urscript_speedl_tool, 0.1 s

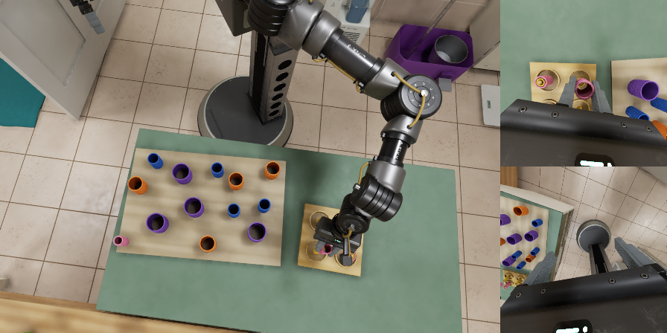R -364 674 591, 0 100 0, -41 0 91, 110. L 240 961 39, -14 92 -36, -93 0 36, 28. Camera 1101, 3 96 28, 100 -3 0

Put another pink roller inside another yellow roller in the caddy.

speedl(in_tool([0.000, 0.000, 0.000, 0.00, 0.00, 0.00]), a=5) # right
rq_move(0) # right
speedl(in_tool([-0.026, 0.005, 0.079, 0.00, 0.00, 0.00]), a=5) # left
rq_move(213) # left
